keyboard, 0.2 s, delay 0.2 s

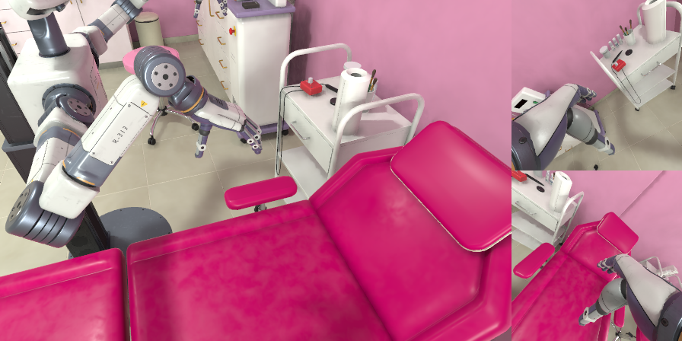R -61 446 558, 0 100 0, 95 0 30, 96, tips 15 -12 123, 21 106 124, 4 106 125, -13 107 122, -28 104 102. L -178 444 1400, 0 100 0, -95 0 -30, 96, tips 15 12 123, 21 -106 124, 4 -106 125, -13 -107 122, -28 -104 102. Base. Camera 868, 0 68 74, 100 0 0

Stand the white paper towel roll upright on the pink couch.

B 12 1 -5.5
